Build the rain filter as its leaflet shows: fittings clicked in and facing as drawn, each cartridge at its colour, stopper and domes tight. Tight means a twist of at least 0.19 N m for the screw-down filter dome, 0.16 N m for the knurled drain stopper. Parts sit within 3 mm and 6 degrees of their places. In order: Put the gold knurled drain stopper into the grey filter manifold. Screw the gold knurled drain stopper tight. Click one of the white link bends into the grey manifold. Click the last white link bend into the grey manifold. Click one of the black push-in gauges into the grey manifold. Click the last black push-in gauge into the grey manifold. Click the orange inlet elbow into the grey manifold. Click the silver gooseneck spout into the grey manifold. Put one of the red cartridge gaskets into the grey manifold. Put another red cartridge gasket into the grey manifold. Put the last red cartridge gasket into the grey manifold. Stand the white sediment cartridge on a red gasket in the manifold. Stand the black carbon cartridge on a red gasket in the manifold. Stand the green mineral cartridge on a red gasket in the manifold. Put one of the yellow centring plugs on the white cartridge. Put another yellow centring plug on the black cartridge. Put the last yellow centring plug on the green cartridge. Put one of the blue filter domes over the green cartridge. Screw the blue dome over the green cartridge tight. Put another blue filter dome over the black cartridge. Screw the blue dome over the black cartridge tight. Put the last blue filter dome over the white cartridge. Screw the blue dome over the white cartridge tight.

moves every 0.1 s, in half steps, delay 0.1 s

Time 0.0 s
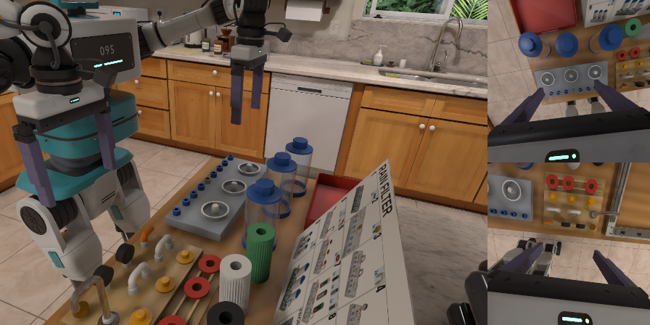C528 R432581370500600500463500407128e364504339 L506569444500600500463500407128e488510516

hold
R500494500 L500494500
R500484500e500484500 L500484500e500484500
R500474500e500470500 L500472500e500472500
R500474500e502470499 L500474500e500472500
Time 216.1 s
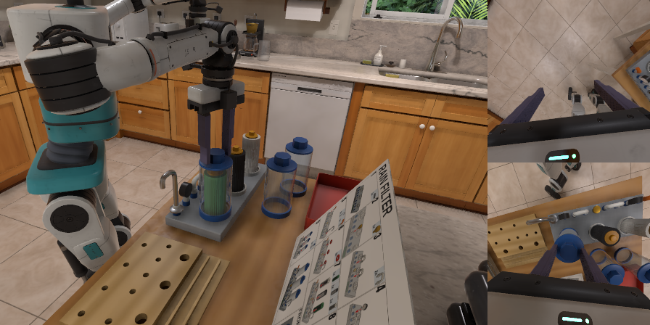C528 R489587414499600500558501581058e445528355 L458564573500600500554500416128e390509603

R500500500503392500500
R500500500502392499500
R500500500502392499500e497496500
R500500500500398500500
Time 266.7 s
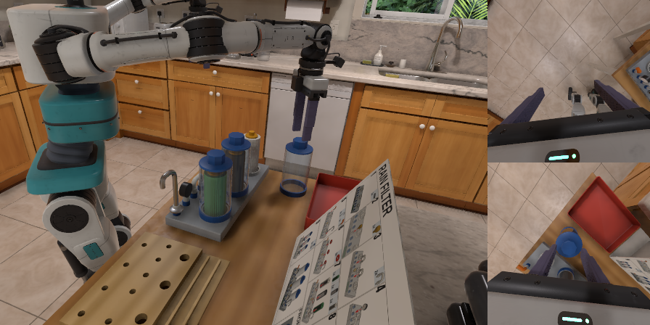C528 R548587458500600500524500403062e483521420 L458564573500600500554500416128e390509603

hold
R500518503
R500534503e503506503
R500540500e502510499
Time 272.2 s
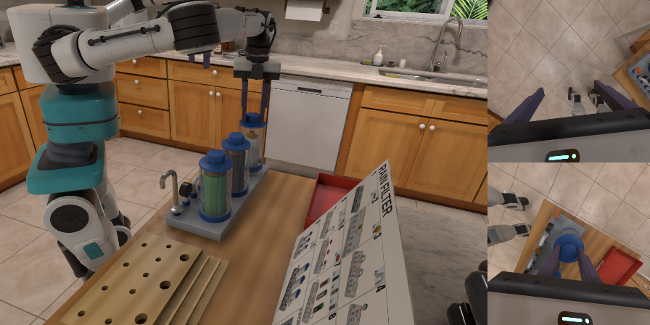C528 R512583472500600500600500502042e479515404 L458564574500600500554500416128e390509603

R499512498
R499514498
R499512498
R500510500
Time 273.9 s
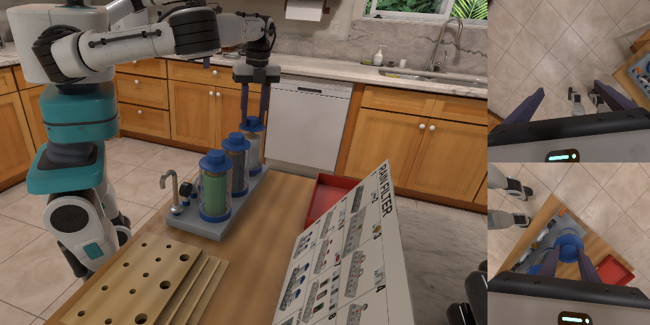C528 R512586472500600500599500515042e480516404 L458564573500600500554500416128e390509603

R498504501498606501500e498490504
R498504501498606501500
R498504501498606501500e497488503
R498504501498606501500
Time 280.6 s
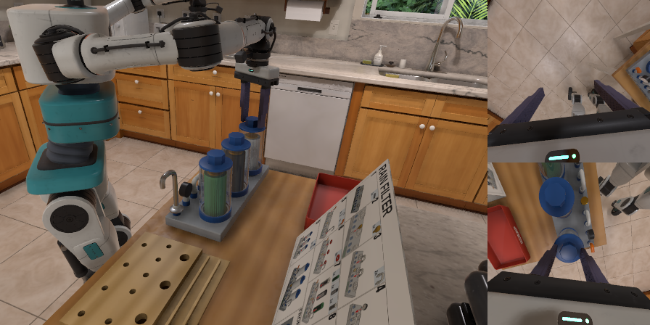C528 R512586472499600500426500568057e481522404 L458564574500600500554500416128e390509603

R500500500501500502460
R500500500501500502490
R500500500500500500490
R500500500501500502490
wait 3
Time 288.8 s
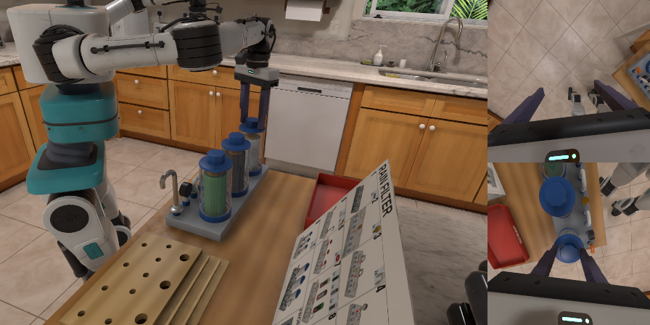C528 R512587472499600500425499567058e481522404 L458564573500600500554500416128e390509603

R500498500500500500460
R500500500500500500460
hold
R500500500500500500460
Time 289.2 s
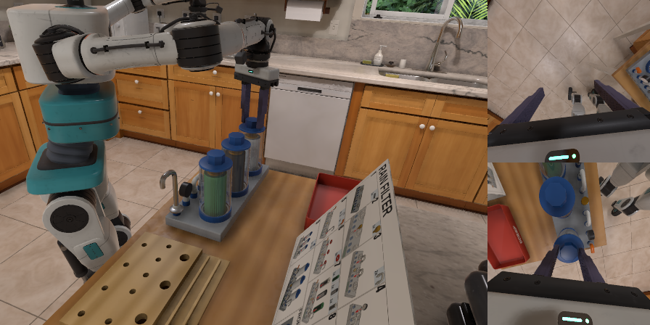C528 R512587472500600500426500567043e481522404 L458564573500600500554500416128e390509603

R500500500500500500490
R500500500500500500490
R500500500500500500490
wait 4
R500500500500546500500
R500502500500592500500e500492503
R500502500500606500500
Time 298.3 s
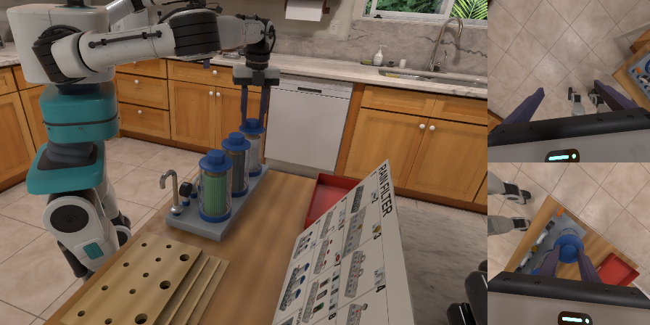C528 R512587472500600501600500505042e480518404 L458564573500600500554500416128e390509603

R500500500498602501500
R500500500498602501500
R500500500498604501500e498488507
R500500500500604503500
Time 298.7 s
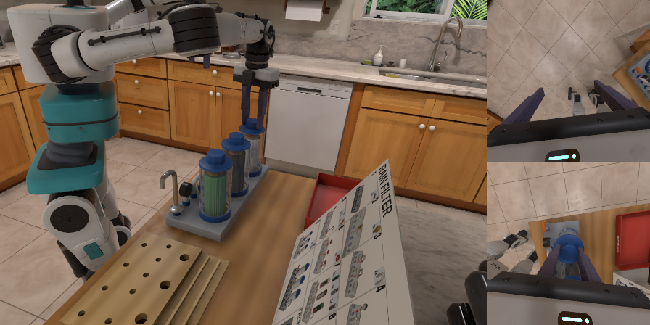C528 R512587472500600501575500433042e480516404 L458564573500600500554500416128e390509603

R500500500500604503500
R498500501500604503500e499488508
R498500501500602503500
R498502501500602503500
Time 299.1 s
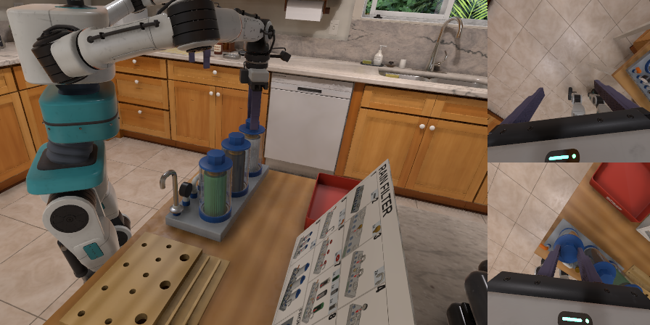C528 R512588472500600500505500400042e479513405 L458564573500600500554500416128e390509603

R498502501500604503500e497488505
R498502501500602503500
R498502501500588503500
R498502501500576503500
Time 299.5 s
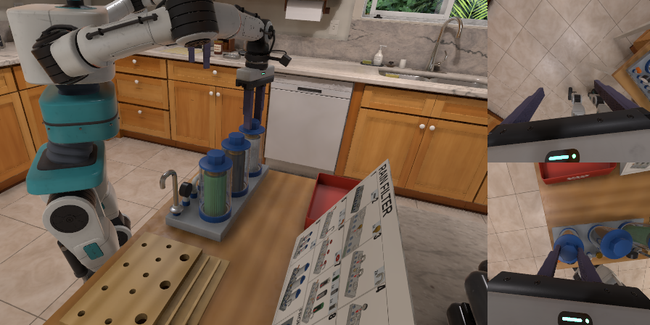C528 R512588472500600500430500429042e478511406 L458564573500600500554500416128e390509603

R498502501500570503500e498488507
R498502501500568503500
R498502501500568503500
R500502503500564503500
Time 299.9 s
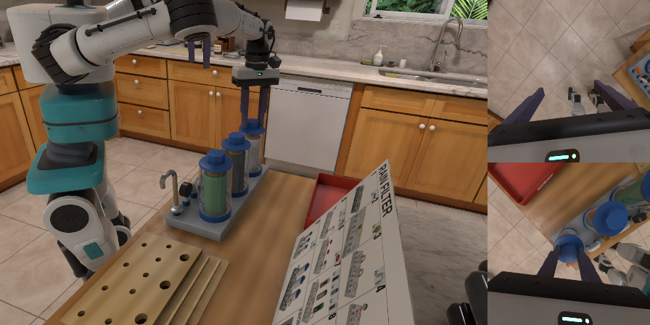C528 R512588472500600500406500467042e478509406 L458564573500600500554500416128e390509603

R500502503501542502500
hold
hold
hold
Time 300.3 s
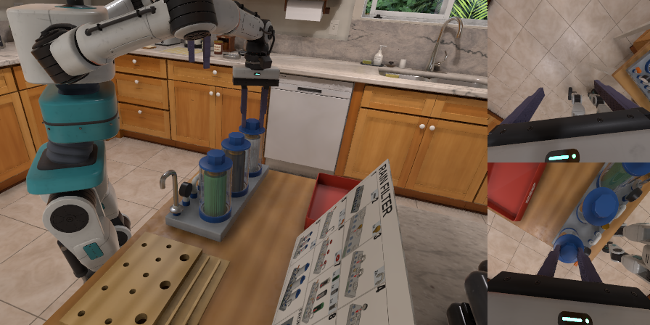C528 R512588472500600500400500491042e478508407 L458564573500600500554500416128e390509603

R500500503501502502515
hold
hold
hold
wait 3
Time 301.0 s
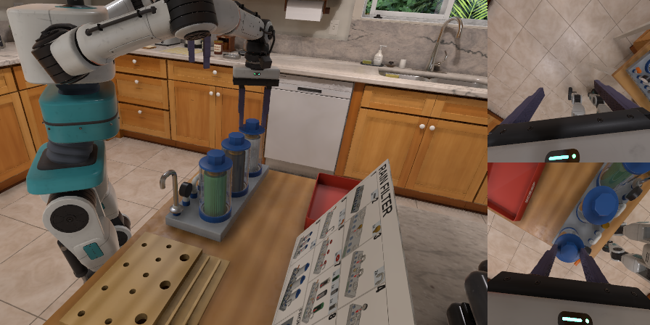C528 R512588473500600500400500492057e478508407 L458564574500600500554500416128e390509603

hold
R499478498
R495456497
R474444488e483468480
R449446475e476466463
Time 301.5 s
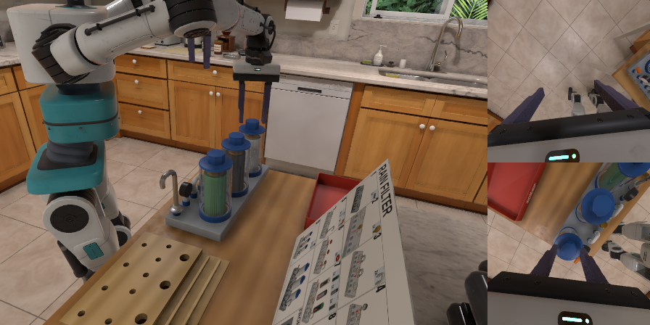C528 R512583472500600501400500492057e477506406 L458564574500600500554500416128e390509603

R430460465e472474450
R422478462
R436488469
R455492478
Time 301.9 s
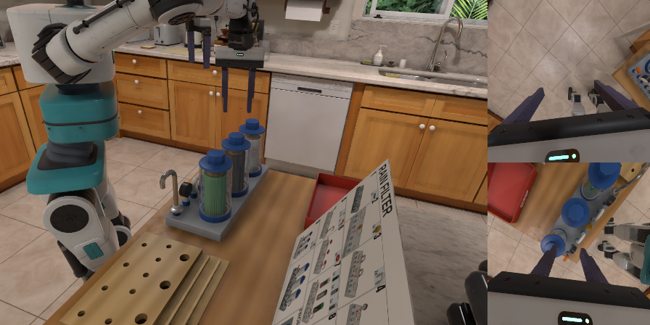C528 R498574466500600501400500492057e471501395 L458564573500600500554500416128e390509603

R477496488
hold
hold
hold
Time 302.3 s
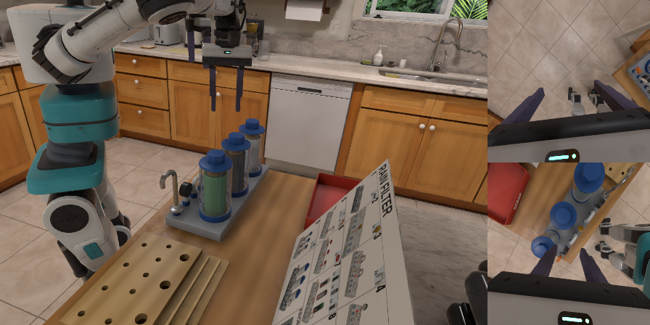C528 R492573463500600501400500492057e469500391 L458564574500600500554500416128e390509603

hold
hold
hold
hold
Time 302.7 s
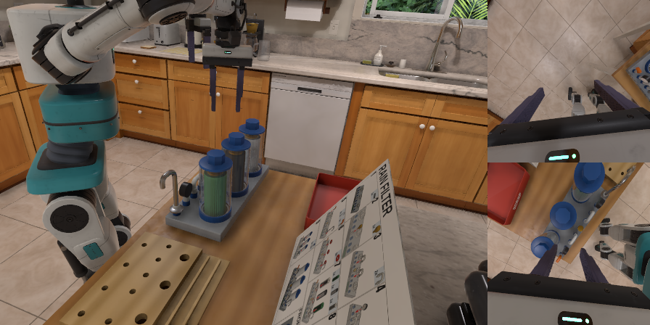C528 R492573463500600501400500492057e469500391 L458564574500600500554500416128e390509603

hold
hold
hold
hold
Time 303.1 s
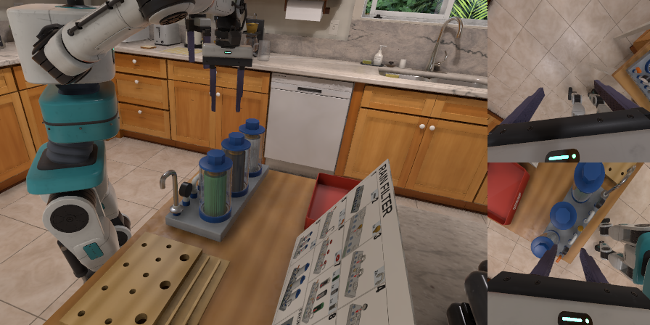C528 R492573463500600500400500492057e469500391 L458564573500600500554500416128e390509603

done
